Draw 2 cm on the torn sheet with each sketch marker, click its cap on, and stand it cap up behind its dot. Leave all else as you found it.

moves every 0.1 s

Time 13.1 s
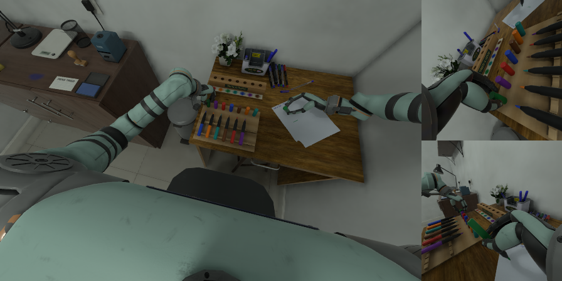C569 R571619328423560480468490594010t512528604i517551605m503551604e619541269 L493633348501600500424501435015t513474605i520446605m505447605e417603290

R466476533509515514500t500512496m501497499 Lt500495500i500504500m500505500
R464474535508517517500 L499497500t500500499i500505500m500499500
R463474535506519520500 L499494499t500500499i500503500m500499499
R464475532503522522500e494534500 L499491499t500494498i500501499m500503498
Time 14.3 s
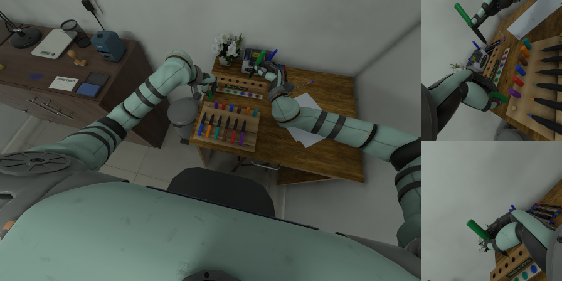C569 R540594357423488562560515578010t511529604i517551605m504552605e610577267 L495618347501600500424501434010t513471605i520449605m506449606e418597297

R498499485481525533500 L509473498
R502501481481525535500 L509474497
R505503479482524536500 L509474497
R507505478485522537500 L509473498
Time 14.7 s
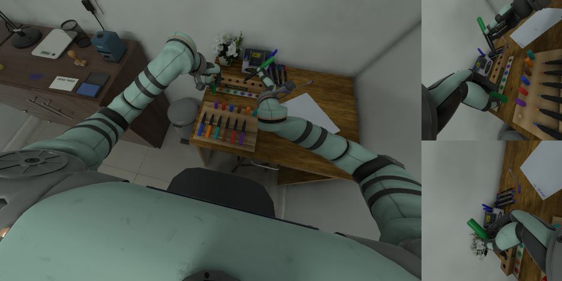C569 R541594351460480590562566542010t512528605i517551605m504552605e600594261 L499607347501600500424501435010t513471605i520449605m506449606e422593303

R509506478487520538500 L509473498
R511507479489518539500 L510474498
R512508479491517541500 L511474498m499505497
R513509479495516543500 L516475497e517487514
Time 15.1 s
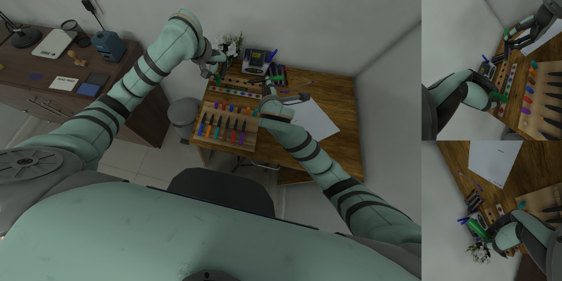C569 R547599341502488599512599511010t512528605i517551605m504552605e589608250 L504595346500600500424501435010t513471605i520449605m506449606e425586309

R513510481498514545500 L522476495e522487513
R512510486501511544500e493513464 L530479494e528486514
R511510489504508542500e497510464 L537481494e534486513
R509510493506505543500e501507463 L542483493
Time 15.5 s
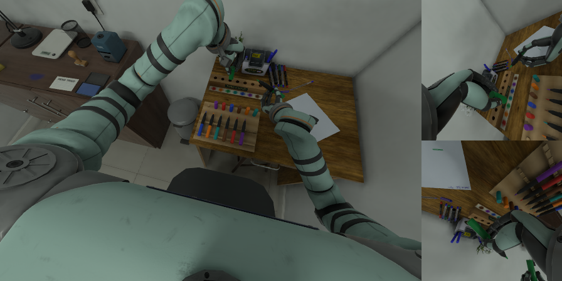C569 R553604335524498597449585514010t512528605i517551605m504552605e586615234 L517586345500600500424500435009t513471605i520449605m505450605e438580316

R508509496509503545500e502504465 L544484492t500491497
R505508500510502543500e503502470 L545486492t500490497i500504499m500505498
R503507503511500540500e505499479 L544488492t500489497i500505499m500506498
R501505504510498534500e510496488 L542491493
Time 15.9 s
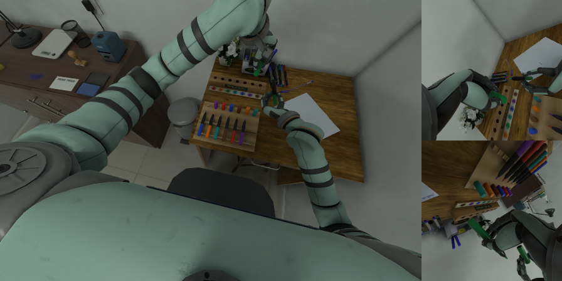C569 R556608335527502596409533525010t512528605i517551605m504552605e586616221 L537580342500600500424500434009t513471605i520449605m505449605e456573318

R501504504508498527500 L539495493t500489496
R500502504506498519500 L535497493e525483500
R499500503504499511500 L528498495e516477503
R498499501502499505500 L519498496e510482503
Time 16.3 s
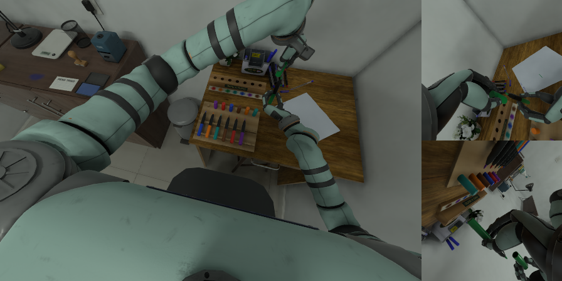C569 R556610337525502597403501525010t512528605i517551605m504552605e590614220 L553579339500600500424500434009t513471604i521449605m505449605e467565318

R498499500501499501500 L511498497e506489501
L504499499
hold
R499498499 L499499499
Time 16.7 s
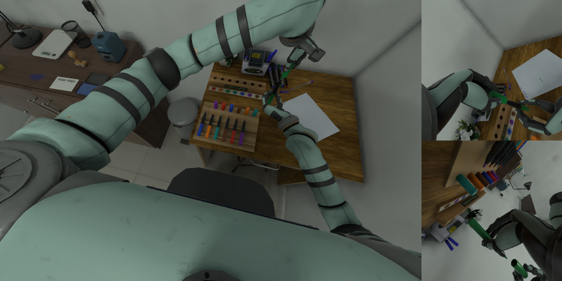C569 R556610338524501597403499524010t512528605i517551605m504552605e591613221 L556579339500600500424500435009t513471604i521449605m505449605e469562319

hold
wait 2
R498498499 L498498499
R497498499
hold
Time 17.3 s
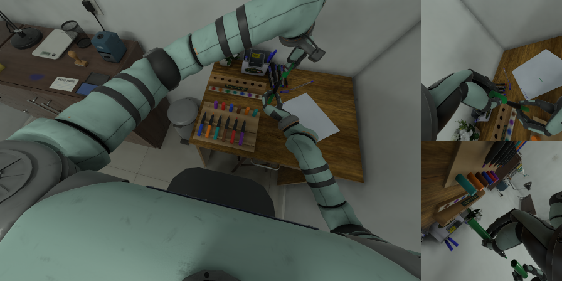C569 R556610338524501597403500524010t512528605i517551605m504552605e591613221 L556579339500600500424501435009t513471604i521449605m505449605e469562319

Lt500490497i498506498m500507497
hold
hold
L498500501499500500500
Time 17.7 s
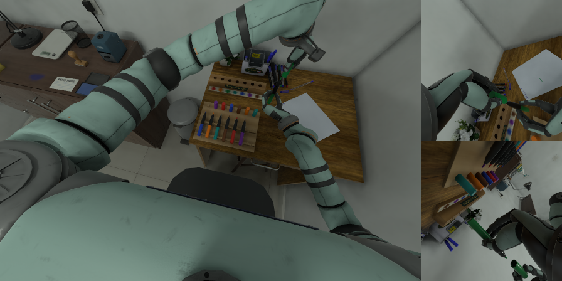C569 R556610338524501597403500524010t512528605i517551605m504552605e591614221 L556579339500600500424500435009t513471604i520449605m505450605e469562319

L498501503498500499500
L498504505497500498500
L497506506496500499500
L498509504497500499500
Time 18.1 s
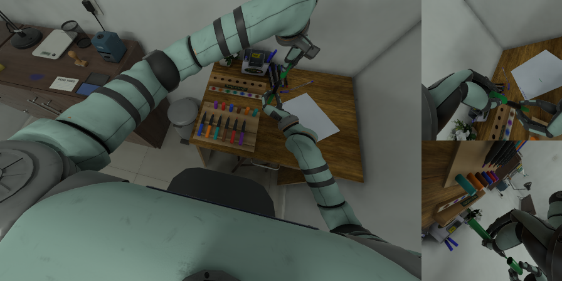C569 R556610338524501597403500524010t512528605i517551605m504552605e591614221 L556581341502600496424499435009t513471604i520449605m505450605e468563319

L498511501
L498509499
L499505498
L499502498
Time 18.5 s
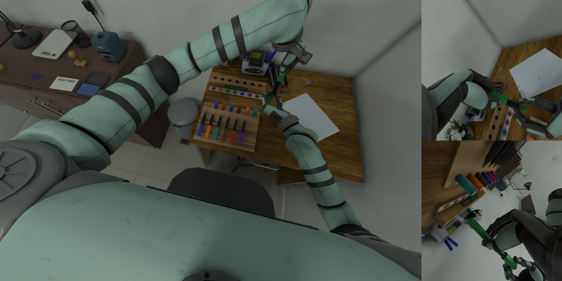C569 R556610337524501597403500524010t512528605i517551605m504552605e591614221 L556586341503600495424498435009t513471604i520449605m505450605e468566318

hold
Rt502512496i500493498m499497499
hold
Rt502513495i500492497 L499499499t500488496m500507496
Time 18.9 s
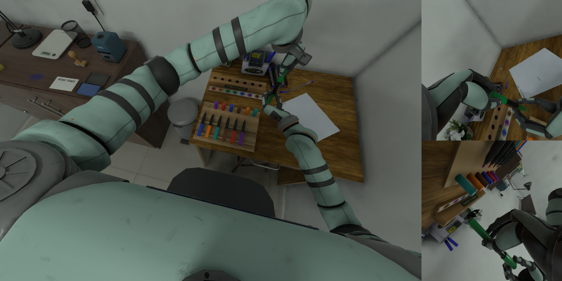C569 R556610338524501597403500524010t512528604i518551605m503552605e591614221 L556586341503600495424498435009t513471604i520449605m505450605e467566318

Rt502513495i500491497m500496499 L499502499t500487496m500508496
L499506498e497499502
L499509498e495498503
L498510498e496500501
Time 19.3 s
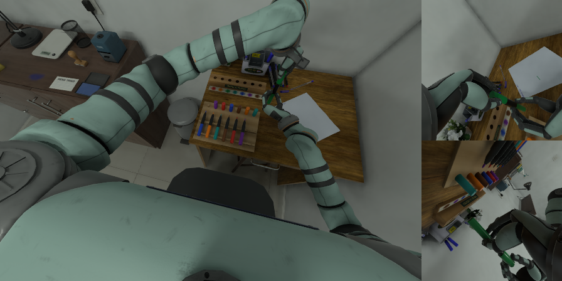C569 R556610337524501597403500524010t513529604i518551605m503552605e591614221 L556589341502600495424498435009t513471605i520449605m506450605e466566318

L498509498e498502500
L499506499
hold
L499500499
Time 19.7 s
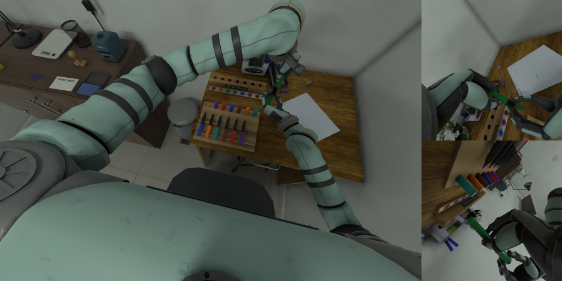C569 R556610337524501597403500524010t514529604i519551605m503552605e591614221 L556592341503600495424498435009t513471605i520449605m506450605e466567318

L498497499
L498495499
hold
hold
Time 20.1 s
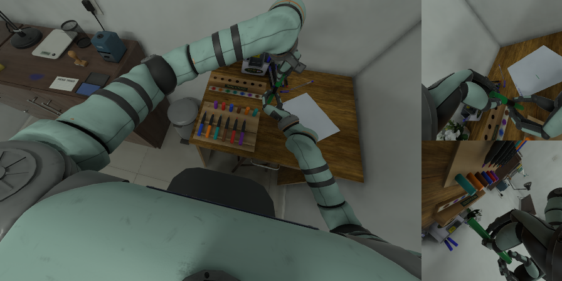C569 R556610337524501597403500524010t513529604i519551605m503552605e591614221 L556591341503600494424498435009t513471605i520449605m506450605e466566319

hold
Rt500506498i499495499m500498499 Lt500490497i499504499m499506497
Rt501500500i500499500m500499500 L499498499t500492498
R499498498t500499500i500501500m500501500 Lt500493498i500503499m500504498
Rt500499500i500502500m500502500 Lt500494498i500502499
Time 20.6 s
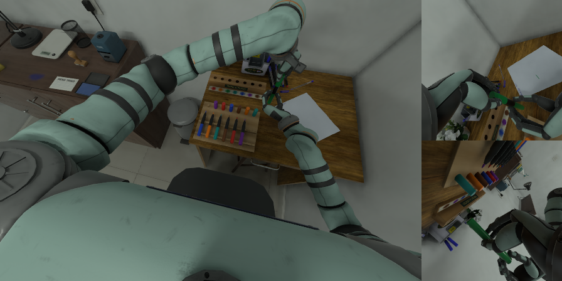C569 R556610337524501597403500524012t513527604i519552606m503552605e591614220 L556591341503600494424498435009t512472605i520449605m505450605e466566318

R499499498t500499500i500503500m500503500 Lm500503499
R498499498t500498500i500503500m500503500
R498498497t500495500i500505500m500504500 Lt500495499m500503499
R498498495 L498498500
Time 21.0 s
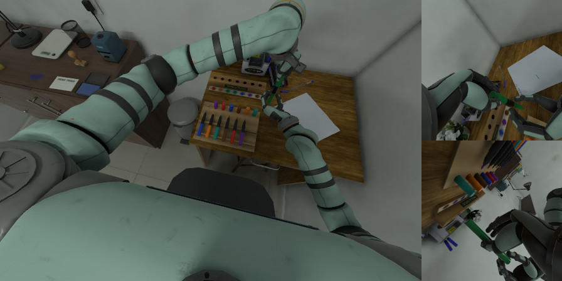C569 R555610337524501597403500524018t513525604i519555606m503556605e591614220 L556591341503600494424498435010t512472604i520449605m505450605e466566318

R496499490498500501500t500496500i499502500 L494498502m500503499
R493500484494500502500 L488499506i499501500
R489501481489499503500 L479500511500500499500
R486503481483498505500 L471500516501500499500t501495499
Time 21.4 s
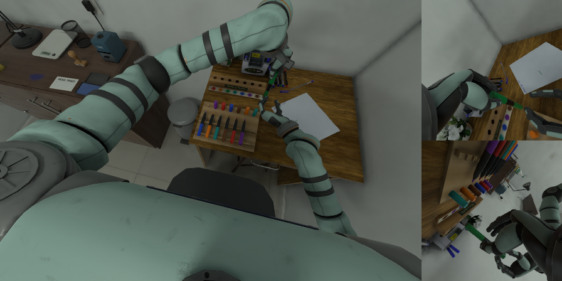C569 R552611329522515596403499523023t513521604i518557606m503558605e587615215 L549592345503600495424499435010t512472605i520448605m505449605e461567320

R484505483477498508500 L463500523501500499500
R483505485472498510500e484506510 L457501527501500499500i500502499
R483506486469497510500e490504520 L454502528501500499500t500495499
R483507486468497510500 L455502528501500498500m500502499
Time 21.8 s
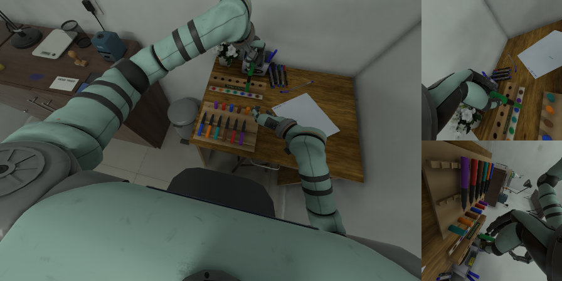C569 R545616322514556582402494521024t513521604i518557606m503558605e581618217 L531593357505600497424502435010t513472605i520448605m505450605e446570321

R483508487468498510500 L458501526502500498500
R483508487468497510500 L461502523504500497500
R483508487468497511500 L468503518506499495500
R483509488468497511500e510492534 L475504513507499494500
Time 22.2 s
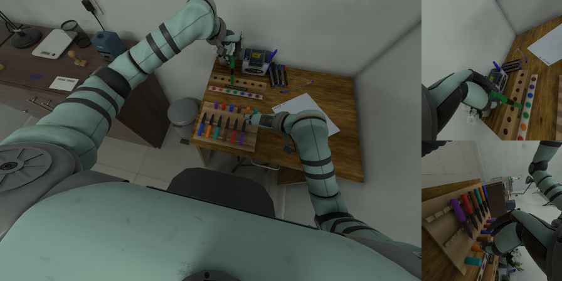C569 R537621315500588547403489522024t513521604i518557606m503558605e585616230 L515595367512599504425511435010t513472605i520448605m505449605e431573318

R484510489469497510500e508491531 L482506509509499492500
R486511490472498509500e507491526 L488507506510499490500
R489511492478498507500e504493519 L492507502510500491500
R492511494484498505500e501496512 L494507501509500492500
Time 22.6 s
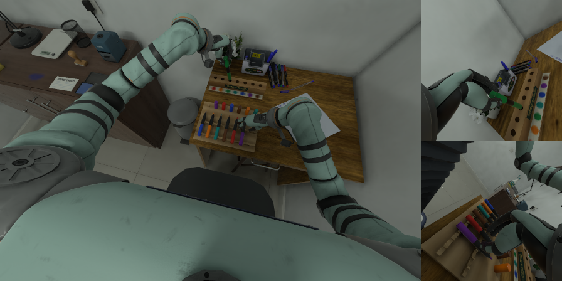C569 R532627311489598514404486523024t513521604i518557606m503558605e587612240 L511598369523596516428528437010t513472605i520448605m505449605e423581312

R495509496490499503500 L496505501506499494500
R498506497495500502500 L498503500504499496500
hold
R500500499
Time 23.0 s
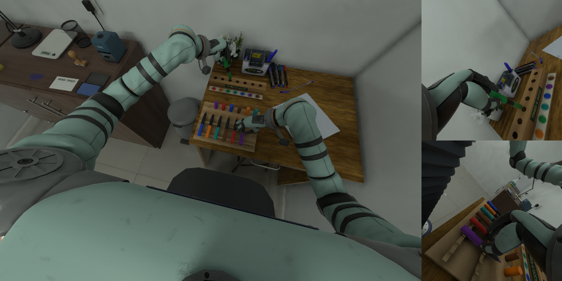C569 R530630309486599503404485524024t513521604i518557606m503558605e587612242 L510600370529593523431537438010t513472605i520448605m505449605e421585308

hold
hold
hold
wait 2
R501499499 L501498499
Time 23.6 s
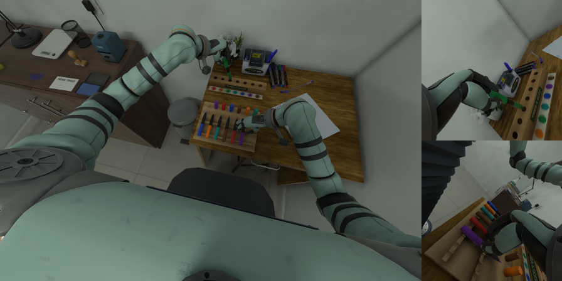C569 R530630310486599504404485524024t513521604i518557606m503558605e587612242 L510600370529593523431537438010t513472605i520448605m505449605e421585308

hold
hold
hold
R500500499t500502500i500497499m501499500 L500500498
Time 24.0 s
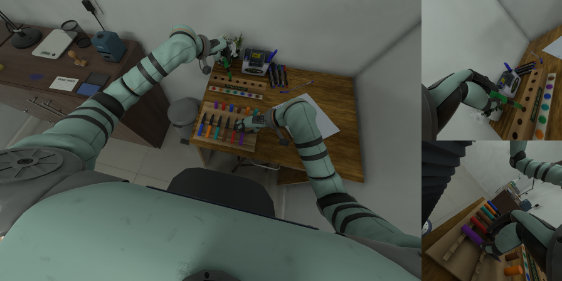C569 R530630310486599504404485524024t513521604i518557606m503558605e587612241 L510600371529593523431537438010t513472605i520448605m505449605e421585309

R500502499t500505499i500495499m501498499 L500501498499501501500
R500505499t500501500i500498500m500499500 L500503498
R500508499t500503500i500498500m500499500 L500504498499500501500
R499509499t500502500 L499503498
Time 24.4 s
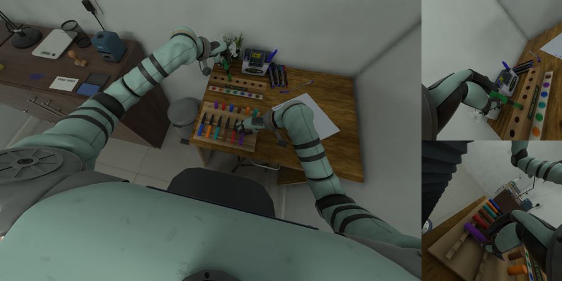C569 R530634310485599504404485524018t513524604i518554605m503556605e586613240 L510602370528594521430535438010t513472605i520448605m505449605e421585308

R499509499t500500501i501500500m500498500 L499502498500500501500
R500507499t500501500i500499500m500499500 L499501498
R500503499t500499500i500501500m500499500 L500499498499500502500t499495498
R500501500 L503497502496500505500
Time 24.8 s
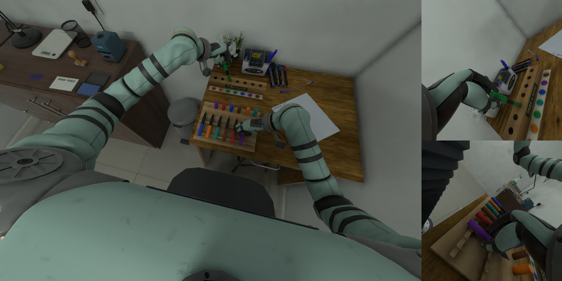C569 R530637310485599504404485524017t513525604i518554605m503555605e585614239 L510603370525595519429532437010t513472605i520448605m505449605e421585309

L508496506493500508500
L512496508492500510500
L513497509492500511500
L513499508492500510500
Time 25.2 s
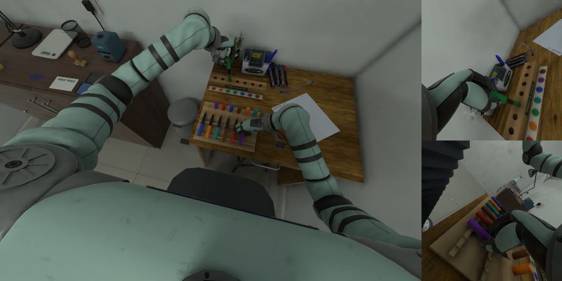C569 R530637310486599504404485524018t513524604i518554605m503555605e585614239 L515602374511599507425513435010t512472604i520448605m505449605e430578316

L513500508493500509500
L510503507495500508500
L507506505497500506500
L504508502
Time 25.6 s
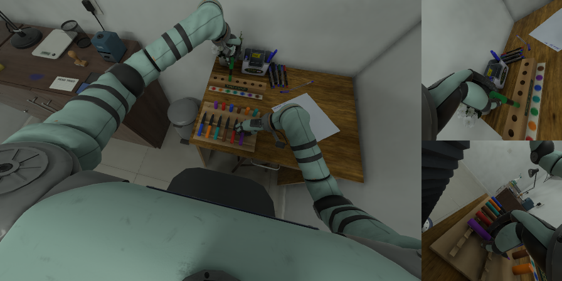C569 R530637310486599504404485524018t513524604i518554605m503555605e585614239 L518605376500600500424500434010t512472604i520448605m505449605e440572320

L501509500
L500508499
L500505499
hold
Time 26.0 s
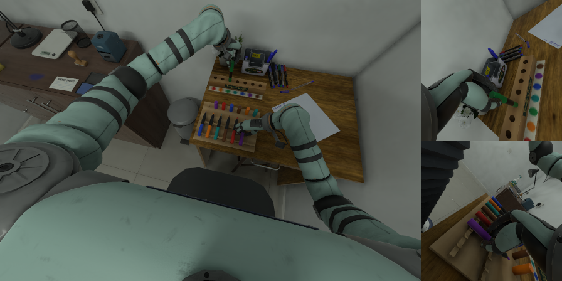C569 R530637310486599504404485524018t513524604i518554605m503555605e585614239 L519609377500600500425500434010t512472604i520448605m505449605e442574319

L500499499
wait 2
R499498499t500504500i500495500m500495500 Lt500498500i500501500m500501500
L499500499t500500501i500501500m500501500
Ri500495500m500495500 Lt500501500i500499500m500499500
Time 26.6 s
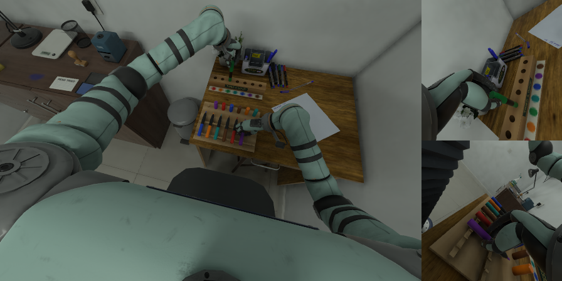C569 R530637310486599504404485524013t513526604i518552605m503552605e585614239 L519609377501600500425501434011t512473605i520448605m505449605e442574319

Rt500499500i500499500 L500500499t500501500i500498500m500498500
Rt500504499i500497499m500499499 L500500499t500502499i500497500m500497500
Rt501509497i500495498m500498498 Lt500503499i500496500m500496500
R500496499t501513496i499493497m500498498 L500495499t500506500i500495500m500495500
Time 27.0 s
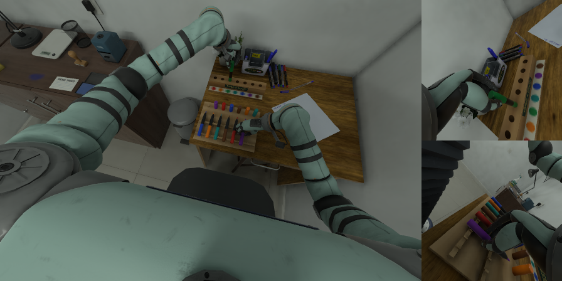C569 R530637310485599504404485524012t513526604i518550605m503551605e585614239 L519610377500600500425501434016t512475604i520446605m505446605e442574319

R500492499m500497499 L499490499t501505500i500497500
R500486499e502498505 L499486498i500498500
R501481500500500501500t501510497e504497507 L499484496
R505478503497503502500i500493498e508494510 L497485490
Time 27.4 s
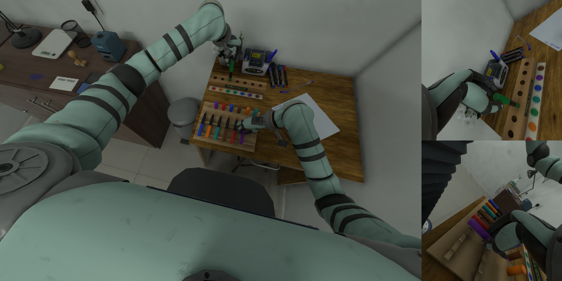C569 R530631310485599504404485524010t513527604i517550605m503551605e586613241 L519605376500600500425501434024t513479604i520442605m505442605e441572320

R511477507494506504500 L495487483
R519478513489511507500 L490495475
R526480519485515509500 L486506468
R534485521482518510500 L482517464
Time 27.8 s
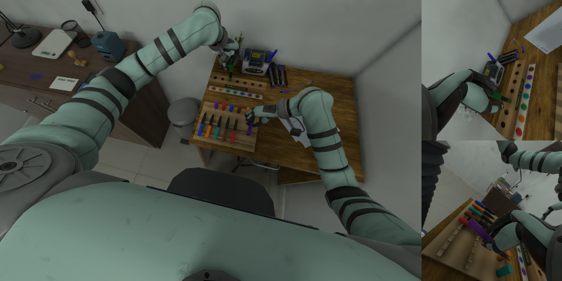C569 R538622315475596491411481542010t513527604i518550605m503551605e593608247 L515603366501600501425501434024t513479604i520442605m505442605e432575318

R539490521481519511500e515488508 L479526463
R542494517482519511500 L478532464
R543498512483518510500 L479533468
R544501508484517510500 L483529474
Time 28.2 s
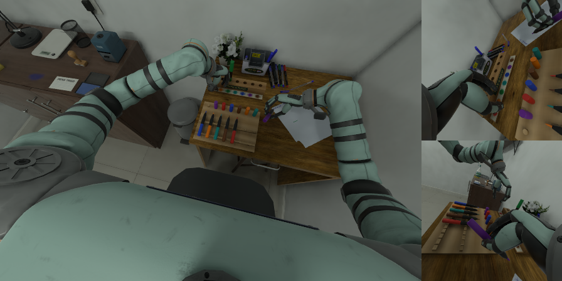C569 R556619323455585475430484570010t513527604i518550605m503551605e601602248 L506616351501600501425501434024t513479604i520442605m505442605e419584309

R545504507485516509500 L488524481499500501500
R545506506485515509500 L493517489
R543507506486514508500e508492503 L496510495
R535507505489512506500 L498504498
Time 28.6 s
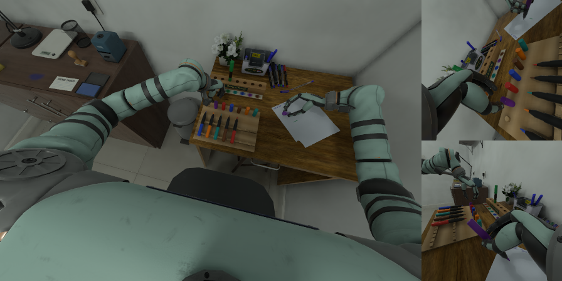C569 R573621325438572469448492585010t513527604i518550605m503551605e606598248 L502624346500600500425500434024t513479604i520442605m505442605e416588304

R526506503492509504500
R515504501495505502500
R507503500498503501500
R502501500499501500500
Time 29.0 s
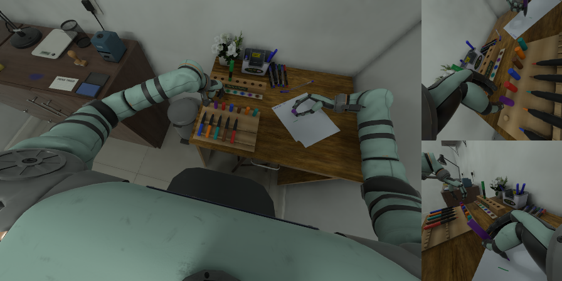C569 R583624327430565469459499591010t513527604i518550605m503551605e607596249 L502625346500600500425500434024t513479604i520442605m505442605e415588304

hold
hold
hold
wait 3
R498498499
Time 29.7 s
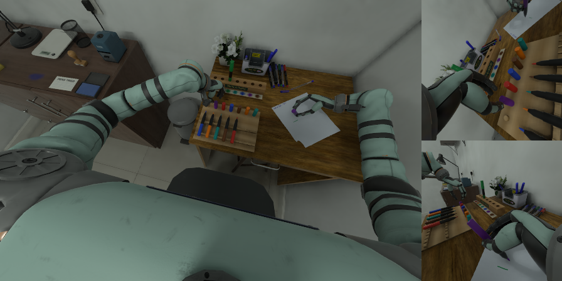C569 R583624327430565469459499591010t513527604i518550605m503551605e607596249 L502625346500600500425500434024t513479604i520442605m505442605e415588304

hold
hold
hold
R500502498 L499500499
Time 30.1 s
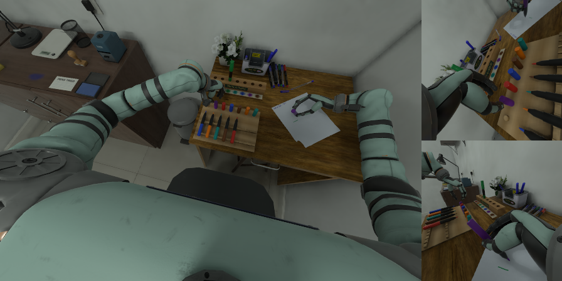C569 R583625327430565469459499591010t513527604i518550605m503551605e607596249 L502625346500600500425500434024t513479604i520442605m505442605e415588304

R501506498 L499502499
R499506498 L500505498
R497505498 L500507499
R496504498 L499508499
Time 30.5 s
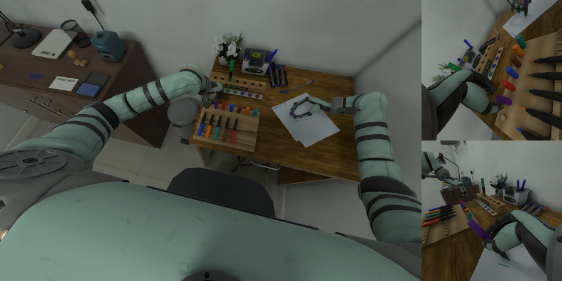C569 R582628326430564469459499591010t513527604i518550605m503551605e606597249 L502628346500600500425500434024t513479604i520442605m505442605e416589303

R495502497 L499509499
R494500496 L499509499
R493499496 L499508499
R493499496 L500505499
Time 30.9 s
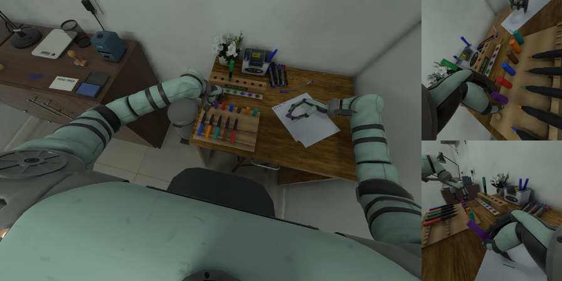C569 R580629325430565469459499591010t513527604i518550605m503551605e606598247 L502632346500600500425500434024t513479604i520442605m505442605e416591302

R492498496 L500502499
R492498496
R492498496 L499499499
R495496497
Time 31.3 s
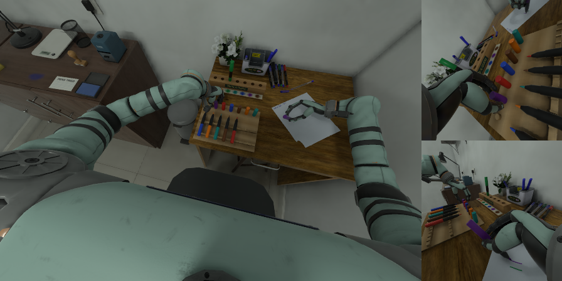C569 R577628324430565469459500591010t513527604i518550605m503551605e605600245 L502633345500600500425500434024t513479604i520442605m505442605e416592301

R498492499 L500499499
R499487499
R499485499
R500490499
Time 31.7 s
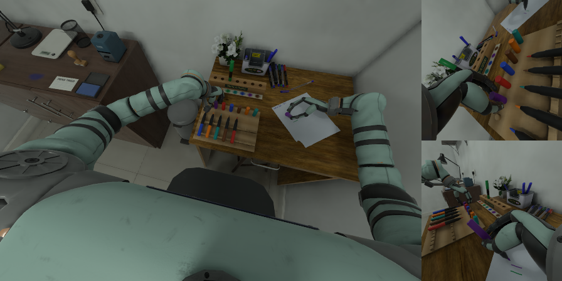C569 R577624324430565469459499591010t513527604i518550605m503551605e607599245 L502633345500600500425500434024t513479604i520442605m505442605e416592301

hold
R499498499
hold
R499498499501500500500 Lt500496500i500502500m500503500
R498496500503500497500 L499498499t500494500i500504500m500505500
R496494501507499494500
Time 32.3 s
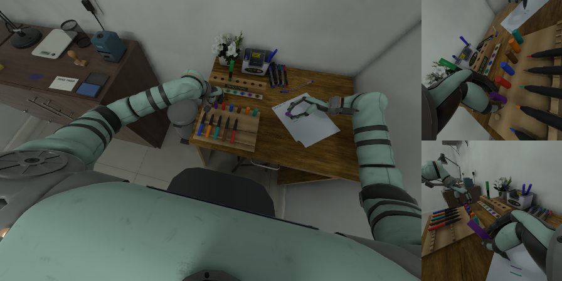C569 R576623324431567470459498591010t513527604i518550605m503551605e607599244 L502633345500600500425500434020t513477604i520444605m505445605e416592301

R494491501512497490500 Lt500495500i500504500m500505500
R491487502517496486500 L499499499t500496500i500504500m500505500
R489484503522495482500e493508493 Lt500496500i500504500m500505500
R487484503526495479500e489511492 L499498499t500501500i500504500m501500500
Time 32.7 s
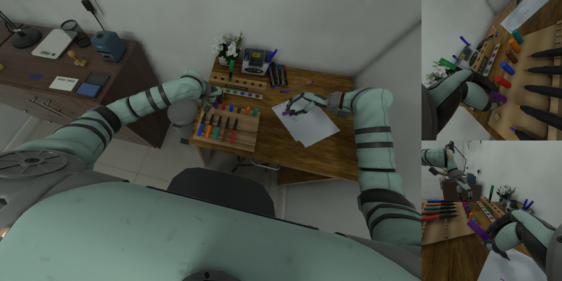C569 R574619326449585486452485587010t513527604i518550605m503551605e606601241 L502633345500600500425500434011t513473605i520448605m505449606e416592301

R486483503528494477500t500510497m500496498e488512492 L499496499m500499499
R486483503528494477500 L499494499t500494498i499501499m500503498
R486485503527494478500 L500490499t501488497i499502499m499506498
R486488503527494477500 L501485499t501491497i499501499m500504499
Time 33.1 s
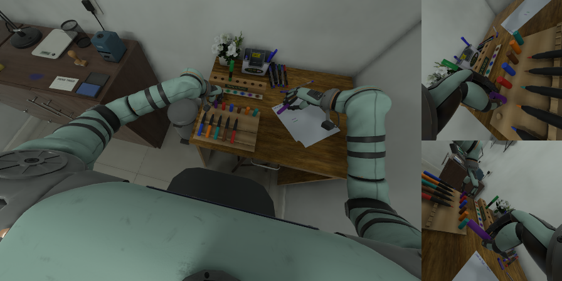C569 R569613329481596523437470572010t513527604i518550605m503550605e600606237 L502631345500600500425500434010t513473604i520449605m505450605e416591302

R487492503528494477500 L504479499t501491498i500503499m500504499
R487494503528494477500e473518485 L508473499t500492498m500505498
R487497502528494477500 L515466498
R487499503528495477500 L521462496
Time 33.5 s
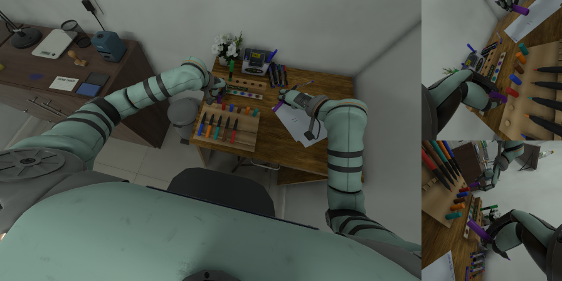C569 R564611332509579561420469552010t512527604i518550605m503550605e590613230 L506620345500600500425500434010t513472604i520449605m505450605e419587307

R488501504528495477500 L528457495499501500500
R488501504528494477500 L533453495
R489501504528494477500 L535451495500500500500
R490502504527494478500 L535451495e537476518
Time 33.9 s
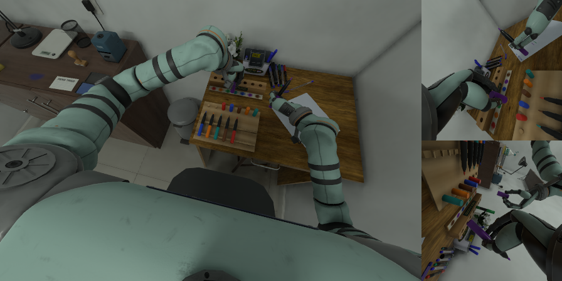C569 R559610335524540588408482533010t512527604i518550605m503550605e585616222 L520600343500600500424500435010t513472604i520449605m505450605e432577317

R491502503524495480500 L536455494
R493501502520496483500 L538459493
R494500502514497488500 L542467493
R496500501509498493500 L545476493
